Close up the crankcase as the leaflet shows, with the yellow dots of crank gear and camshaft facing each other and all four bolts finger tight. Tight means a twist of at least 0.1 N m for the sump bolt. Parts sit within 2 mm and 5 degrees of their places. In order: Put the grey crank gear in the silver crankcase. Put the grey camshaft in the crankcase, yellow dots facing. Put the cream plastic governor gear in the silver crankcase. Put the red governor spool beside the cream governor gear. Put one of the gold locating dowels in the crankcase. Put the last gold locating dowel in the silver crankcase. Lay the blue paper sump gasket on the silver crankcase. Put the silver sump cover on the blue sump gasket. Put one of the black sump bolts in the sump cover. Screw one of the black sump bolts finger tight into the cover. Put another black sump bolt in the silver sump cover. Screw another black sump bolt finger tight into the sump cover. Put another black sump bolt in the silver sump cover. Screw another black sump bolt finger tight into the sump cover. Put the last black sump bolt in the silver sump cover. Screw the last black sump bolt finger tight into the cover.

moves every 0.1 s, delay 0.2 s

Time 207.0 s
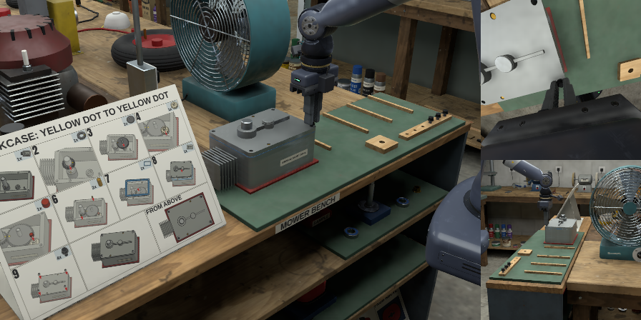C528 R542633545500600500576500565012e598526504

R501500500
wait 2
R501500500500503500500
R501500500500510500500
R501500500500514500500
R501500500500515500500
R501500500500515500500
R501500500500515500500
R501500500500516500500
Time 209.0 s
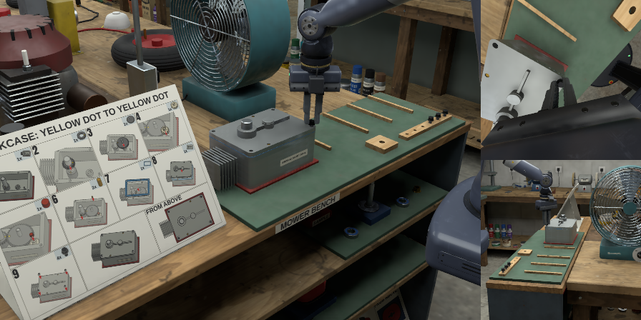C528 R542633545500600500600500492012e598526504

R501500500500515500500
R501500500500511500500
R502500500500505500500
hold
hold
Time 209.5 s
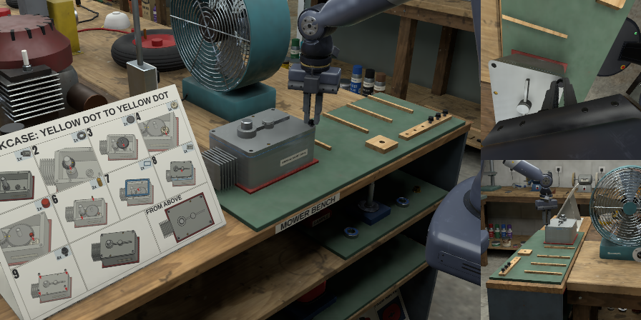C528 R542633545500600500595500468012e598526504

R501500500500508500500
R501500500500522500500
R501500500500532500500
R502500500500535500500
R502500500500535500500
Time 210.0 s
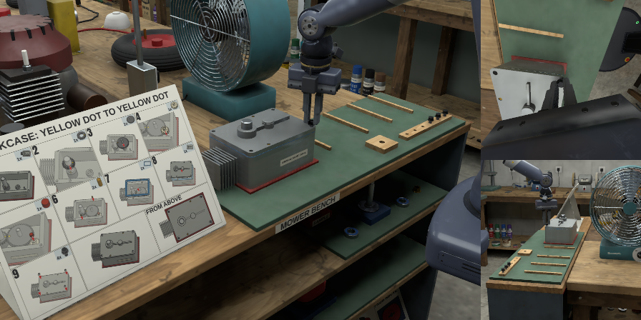C528 R542633545500600500585500448012e598526504

R502500500500535500500
R502500500500535500500
R502500500500535500500
R502500500500535500500
R502500500500535500500
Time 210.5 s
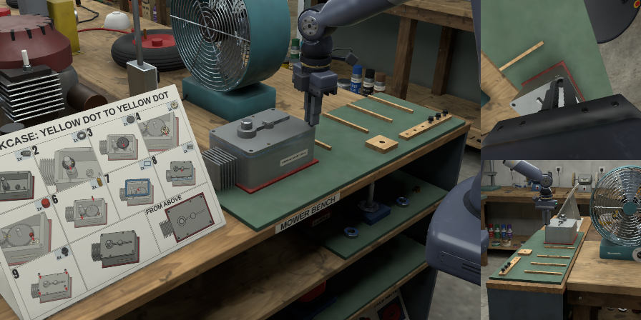C528 R542633545500600500535500406012e598526504

R502500500500533500500
R502500500500521500500
hold
hold
hold
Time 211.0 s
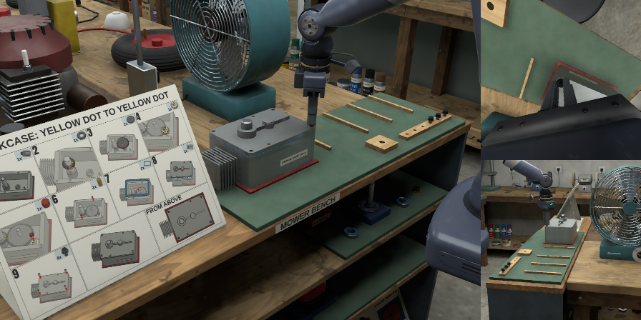C528 R542633545500600500484500401012e598526504

R501499500500500500515
R501499500500500500508
hold
hold
hold
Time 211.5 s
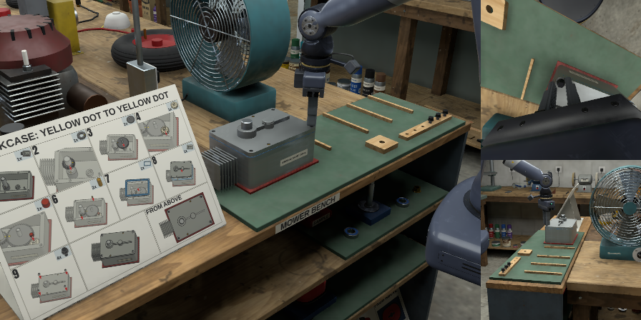C528 R542633545500600500483500401020e598526504

hold
R501500500500486500500
R501500500500463500500
R500500500500447500500
R500499499500441500500
R501499499500440500500
R502499500500440500500
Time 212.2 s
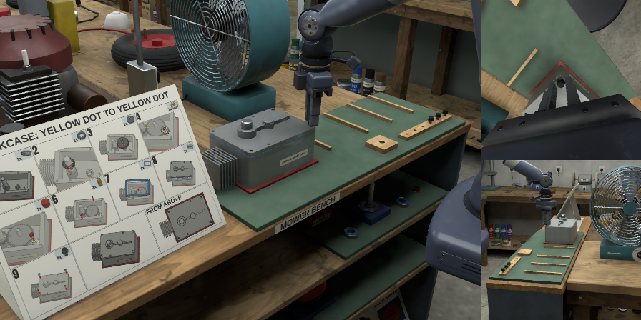C528 R542633545500600500541500409020e598526504

R501500501500440500500
R501500500499440500500
R501500500499441500500
R501499500500440500500
R500499500500440500500
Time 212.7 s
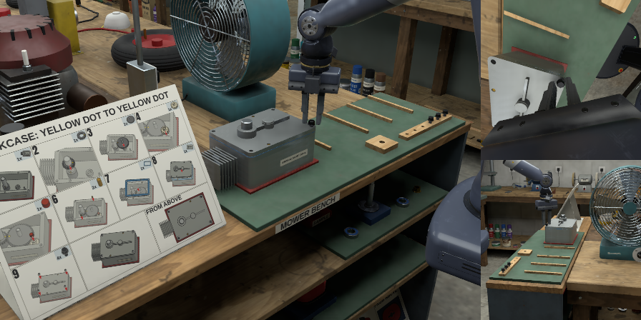C528 R542633545500600500600500497020e598526504

R500499500500440500500
R501500500500441500500
R502500500500441500500
R501499500500454500500
R501499500500478500500
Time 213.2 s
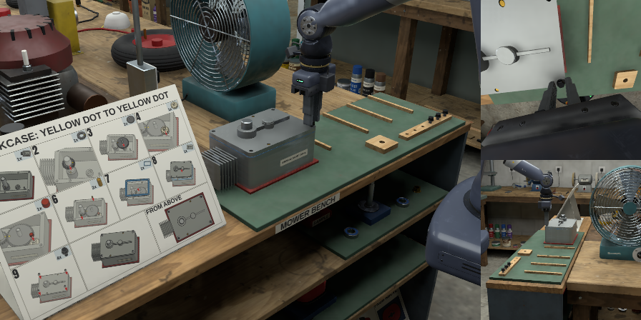C528 R542633545500600500546500589020e598526504

R501499499500494500500
hold
hold
hold
R500500501500500500495
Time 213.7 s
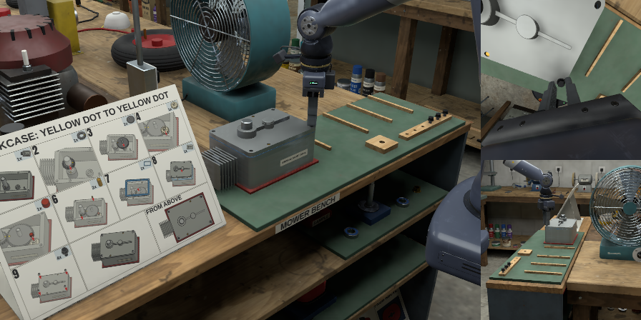C528 R543633544500600500516500599020e598526504

hold
R501500500
R501499499500500500495
R501499500
R501499500500500500496
hold
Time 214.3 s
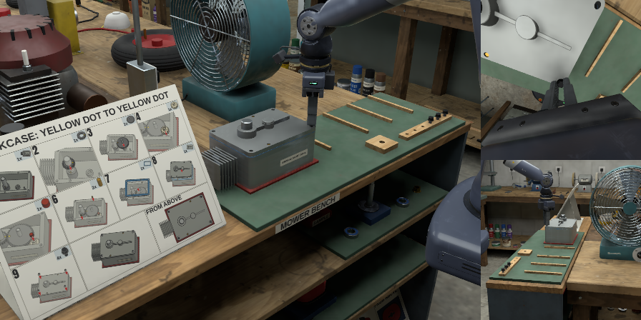C528 R542633545501600500516500599012e598526504

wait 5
R501499500500509501500
R501499500500525501500
R501499500500536500500
R501499500500539500500
R501499500500539500500
R501499500500539500500
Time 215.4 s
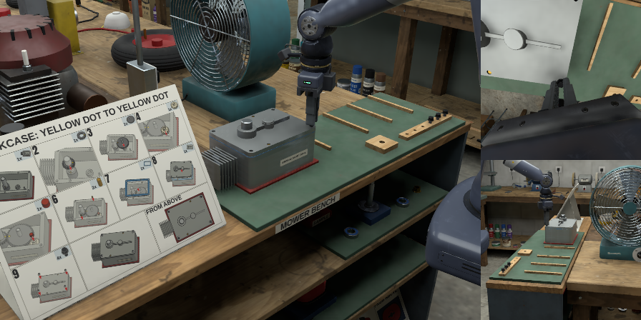C528 R542633545500600500553500585012e598526504

R501499500500540500500
R501499500500540500500
R501499500500540500500
R501499500500539500500
R501499500500539500500
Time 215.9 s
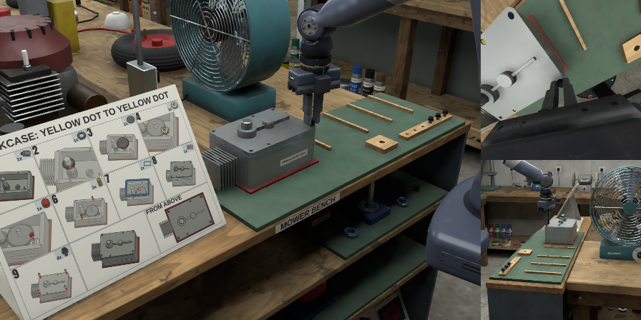C528 R542633545500600500596500526012e598526504

R501499500500540500500
R501499500500540500500
R501499500500540500500
R501499500500539500500
R501499500500539500500
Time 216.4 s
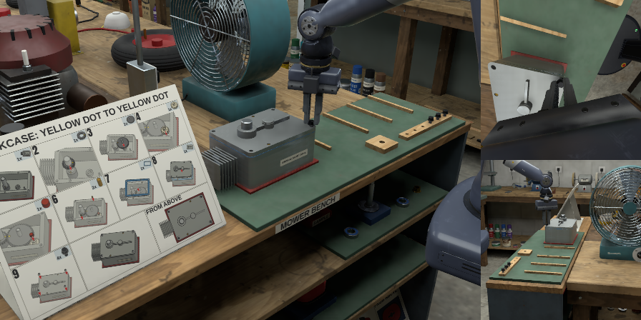C528 R542633545500600500589500454012e598526504

R501499500500540500500
R501499500500540500500
R501499500500540500500
R501499500500539500500
R501499500500539500500
